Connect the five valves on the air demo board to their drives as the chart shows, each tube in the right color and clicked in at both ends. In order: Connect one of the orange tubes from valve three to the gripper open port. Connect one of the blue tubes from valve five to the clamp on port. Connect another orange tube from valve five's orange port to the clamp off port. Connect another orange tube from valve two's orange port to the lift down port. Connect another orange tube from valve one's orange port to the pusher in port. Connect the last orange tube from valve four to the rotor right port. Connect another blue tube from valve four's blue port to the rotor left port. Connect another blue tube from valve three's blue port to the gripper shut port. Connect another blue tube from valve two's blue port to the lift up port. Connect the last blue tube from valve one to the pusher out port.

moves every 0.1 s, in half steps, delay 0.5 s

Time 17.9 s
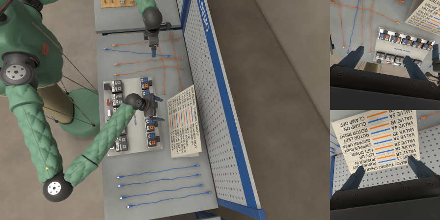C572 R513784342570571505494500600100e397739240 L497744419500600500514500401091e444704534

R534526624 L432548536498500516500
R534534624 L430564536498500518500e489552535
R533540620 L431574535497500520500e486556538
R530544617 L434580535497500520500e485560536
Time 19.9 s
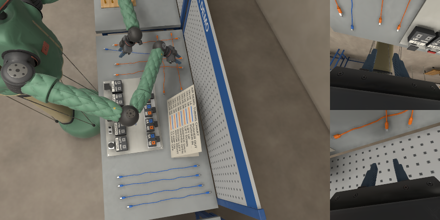C572 R548823455570571504494500600040e464773338 L438814453443582493513500401040e419755572

R504544516 L489552502500500506500
R500534503 L494538500500500503500
R500522497 L499524499
R499510496
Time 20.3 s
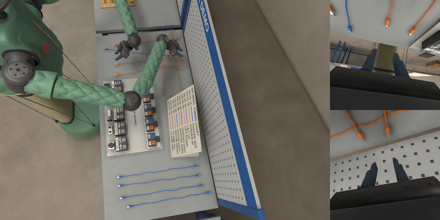C572 R553833473570571504494500600040e464777354 L430831458434574491513500401040e414763574

L497502497
hold
hold
hold
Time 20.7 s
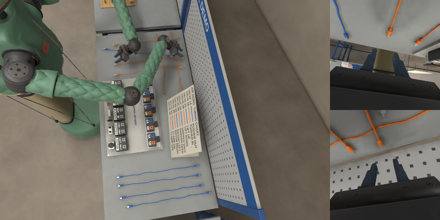C572 R555843478570571505493500600040e463781362 L427843460430570491513500401040e412770574

hold
L499496499
R499496493 L499494496
hold
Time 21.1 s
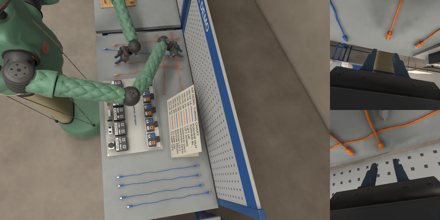C572 R555845478570571505493500600040e463782362 L427845460430571491512500401040e412771573

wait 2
R499506499501500499481 L499508499500500500481
R500518500501498499500 L499520499500498500500
R499534499 L497534497
R501540499499498499500 L500542497501498499500
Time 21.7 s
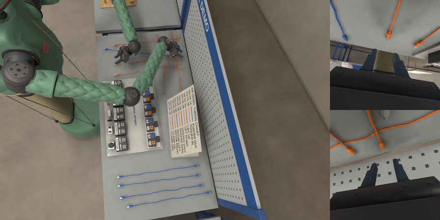C572 R555845477570571505493500600040e463782361 L427844459430571491512500401040e412771573

R499542499 L500542497e506518486
R497534500 L499536499e505516487
R497522497 L499524499e505514487
R499512499 L497516497e503510492
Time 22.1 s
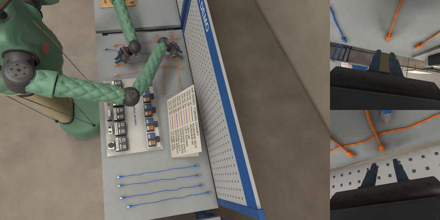C572 R555848477570571506493499600030e462783362 L427847459430570490513500401021e412772573

hold
hold
hold
R499496496500500500479 L499498499500500500479
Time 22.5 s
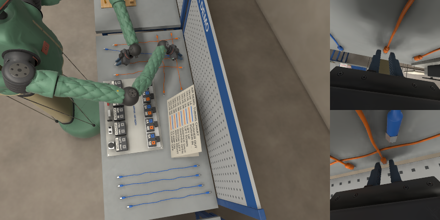C572 R555856477571571505492500600021e460787364 L427856460430571490514500401021e412775571

hold
hold
hold
hold
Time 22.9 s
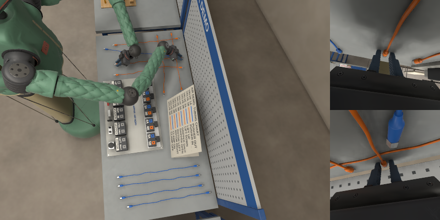C572 R555857478571570506492500600021e460788364 L427857459430571490514500401021e412776571

hold
hold
hold
hold
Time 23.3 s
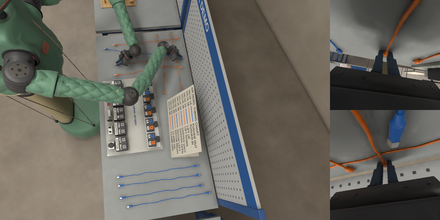C572 R555857477571571505492500600011e460788364 L427857459430571490514500401011e412776571

hold
hold
hold
hold
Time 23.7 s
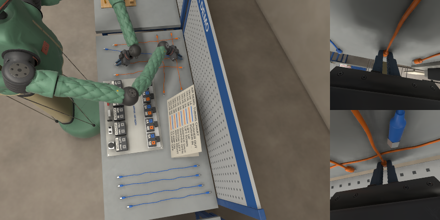C572 R555857477571571505492500600011e460788364 L427857459430571490514500401011e412776571

hold
hold
hold
hold
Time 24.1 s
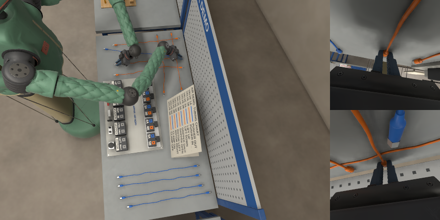C572 R555857477571571505492500600011e460788364 L427857459430571490514500401011e412776571

hold
R499484499 L497484497
R497468497501500501500 L499468496500500497500
R495444491501504507500e511474503 L500444492502502493500
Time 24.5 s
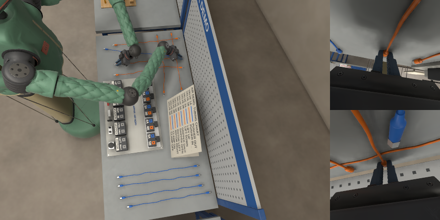C572 R555857477571571505492500600011e460788364 L427857459430571490514500401011e412776571

R486426480501510513500e517464498 L501426480502504487500
R476412454501520524500 L506414453504508477500
R460412425500528535500 L511412427504512466500
R451420404500530541500 L513420403504514461500
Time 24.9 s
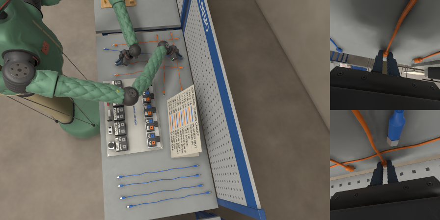C572 R555856477571571505492500600011e460787364 L427856459430571490514500401011e412776571

R444428391503532544500 L516428392503514459500e577458424
R443436387507532543500 L518436387501512460500
R440440384507534543500 L518440385500512459500
R438446382510534543500 L516444383500514459500
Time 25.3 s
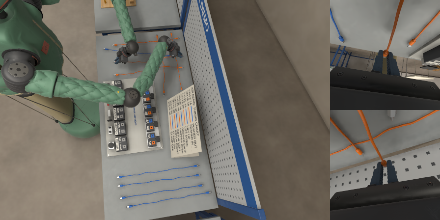C572 R552841471562578500502499600011e463780359 L428841453439579494510500400011e415769571

R438448382511532541500 L515448384500514459500
R439452379516532540500 L518450382497514459500e563460389
R438456382516532537500 L518456385496512460500e554458391
R440458384517532536500 L516458383496512460500
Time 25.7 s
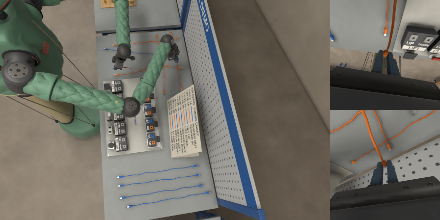C572 R541827450536593493524498597011e464776343 L432827432464593500500500400011e430760557

R440462384520530536500 L516460383494512462500
R440464384523532536500e445512398 L518460385494514462500
R440466384525532532500 L519464386493514460500
R440468386526532530500 L518468385491514462500
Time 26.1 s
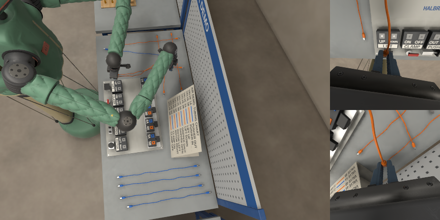C572 R529818426509600497545499589011e459777323 L436817408492600501491500400011e444752534

R440472384527530529500 L518470385491514462500e516476392
R441478385530530529500 L519476386488512461500e510474394
R443486387530532526500 L518484387488512461500e506480398
R442506389532532525500 L519504389488514461500e500500401
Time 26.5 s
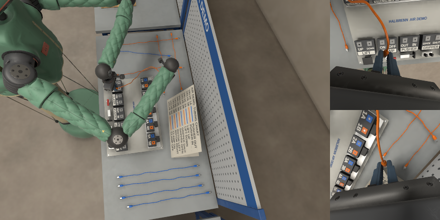C572 R517810403486598513564499577011e448779301 L439810383518598497482501402011e453744510

R445528395532530522500 L519528394487514463500e496516408
R457560417529526519500 L514560418490512469500e491536421
R471584445521520513500 L510586447491508476500e489554442
R484594474514512509500 L508594473493506484500e490560466
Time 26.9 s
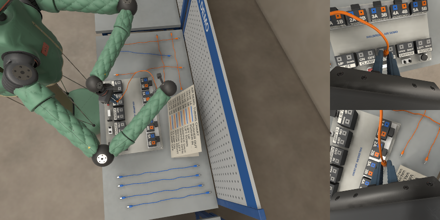C572 R505805379474589536579498561011e431780278 L443805359543590488473500404011e456738487

R492584488508508503500 L506586492495504491500e489556477
R494570497504504502500 L500572500
R494558497 L497560500500502497500
R494538500500502500500 L496540501500502497500
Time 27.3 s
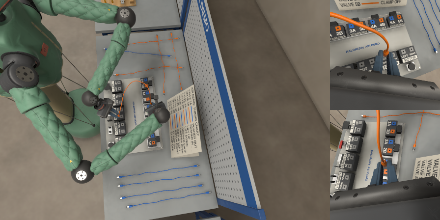C572 R495814360471575559590499544011e408781258 L446813339561576478465501406011e456739467

R497522500 L497524500
R497510500 L497512503
hold
hold
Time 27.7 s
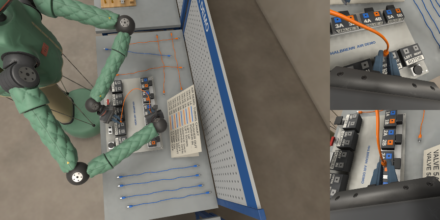C572 R494831357472571565592500540011e401786256 L447830336565572474463500407011e454749462

hold
hold
hold
R498496504 L497496503
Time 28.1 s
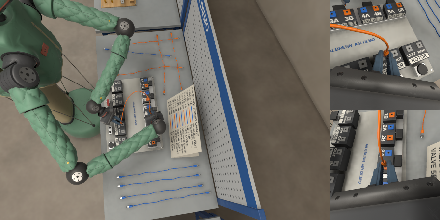C572 R494836356473571565592500539011e399788257 L447835335565571473462500408011e453754461

R497496506 L497496506
R497496506 Le500498497
hold
hold
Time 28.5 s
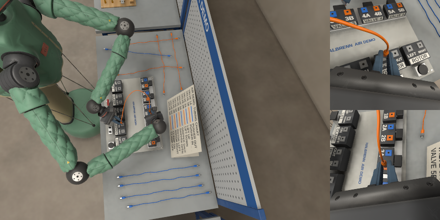C572 R494836356473571565592500539011e399788257 L447835336565571473462500407011e453754461

hold
hold
hold
R497498503 L497498503
